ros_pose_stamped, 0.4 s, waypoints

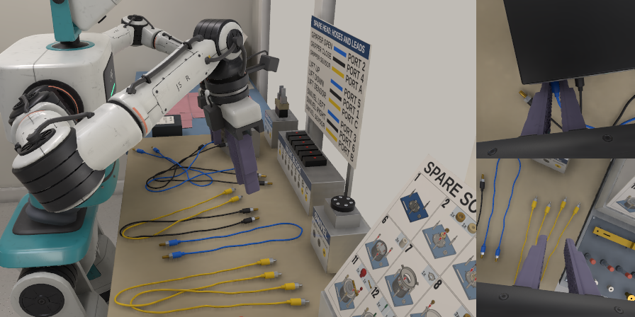R 402 -349 1103, 20 5 -98, 25 -97 0, 27. L 422 345 887, 8 3 -100, 28 -96 0, 12. Base. Camera 270 -1067 1497, 14 89 -43, 99 -15 1
right_pose: {position: {x: 0.4024, y: -0.3493, z: 1.1030}, orientation: {x: -0.987, y: -0.124, z: -0.101, w: 0.011}}
right_gripper: {position: 0.0272}
left_pose: {position: {x: 0.4217, y: 0.3452, z: 0.8875}, orientation: {x: -0.989, y: -0.144, z: -0.040, w: 0.007}}
left_gripper: {position: 0.0124}
base: {forward: 0.0000, left: 0.0000, turn_left: 0.000}

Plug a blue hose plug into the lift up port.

right_pose: {position: {x: 0.4044, y: -0.3486, z: 1.1023}, orientation: {x: -0.987, y: -0.124, z: -0.100, w: 0.011}}
left_pose: {position: {x: 0.4363, y: 0.3497, z: 0.8864}, orientation: {x: -0.988, y: -0.143, z: -0.055, w: 0.009}}
left_gripper: {position: 0.0004}
base: {forward: 0.0001, left: 0.0000, turn_left: 0.000}
